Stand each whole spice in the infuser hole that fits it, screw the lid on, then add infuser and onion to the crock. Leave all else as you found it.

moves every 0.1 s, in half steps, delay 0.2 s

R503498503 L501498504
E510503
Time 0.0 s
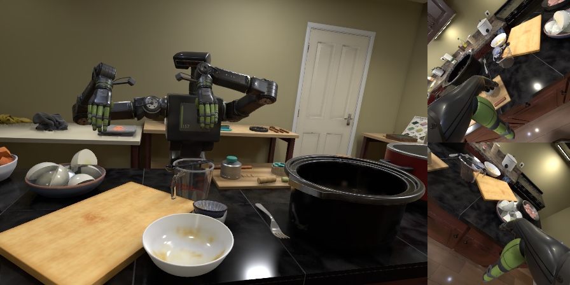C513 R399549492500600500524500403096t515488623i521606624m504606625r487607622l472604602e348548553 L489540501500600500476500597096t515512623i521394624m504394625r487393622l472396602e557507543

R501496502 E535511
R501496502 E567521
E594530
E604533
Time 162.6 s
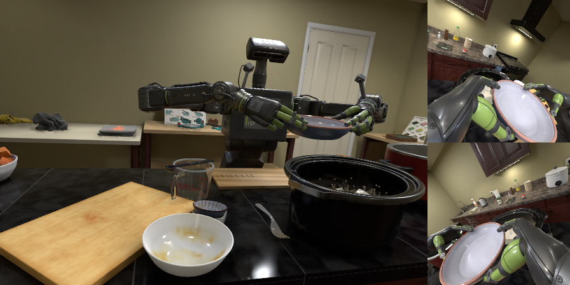C513 R558525439586544524529494404096t514488622i523595626m506606625r490540566l479539559e443520487 L597524449412544482483505598096t515513622i523403627m507393625r491460566l479461560e678519543

hold
Ri501500500 Li500497499 B499498499
Ri501505498 B498497499
Ri501509497 Lm503514502 B497497499
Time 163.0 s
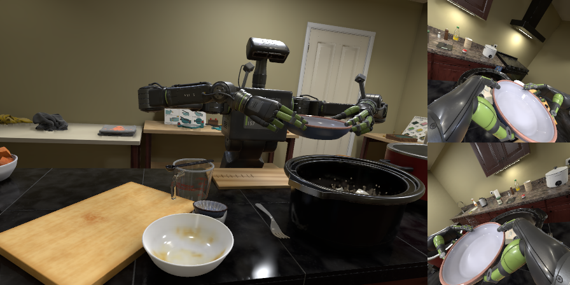C513 R558525439586545523529495404096t514488622i523596627m506607625r490540566l479539559e442520488 L597525448412544482483505598096t515512622i523403626m507393625r491460566l479461560e678519543

Ri501511497 B497497499
B497496499
Ri500506498m502492501 B496496499
Ri499504498 B496495498
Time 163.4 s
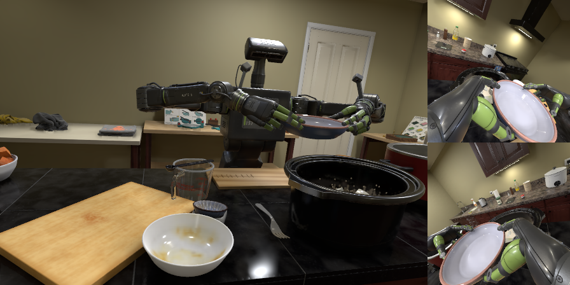C513 R555525440587544523529494404096t514488622i524603625m506607625r490540566l479539559e440520489 L594524449412544483483506598096t516512622i523402626m507393625r491460566l479461560e676519544

Ri499504499 Li499499500 B495495498
Lm502515502 B495494498
Ri499505498 B495494498
B494493497
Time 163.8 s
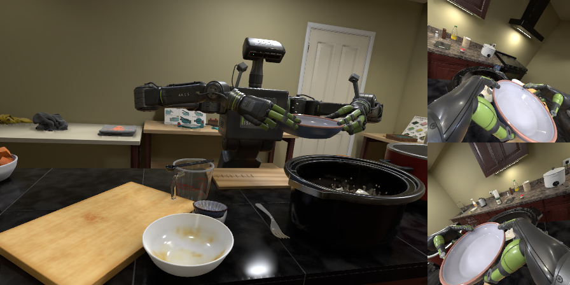C513 R551525442587544523528494404096t514488622i524606624m506606625r490540566l479539559e437520491 L591524451412544483484506599096t516513622i523402626m507393625r491460566l479461560e674519544

B494493497
B494493498
Ri499499500 Li500498499 B494493498
B493492497
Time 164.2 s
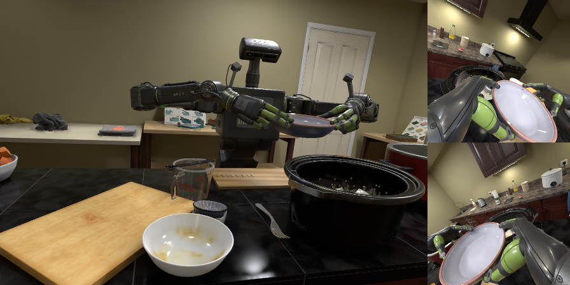C513 R547525443587544522527495404096t514488622i524609623m506606625r490540566l479539559e433520494 L586524452412544484485506599096t516513622i523402626m506393625r491460566l479461560e670519545

B493492497
Ri500498501m503493501 Li500501501 B493492497
Ri500497501 B493492497
Li499500500 B493492497
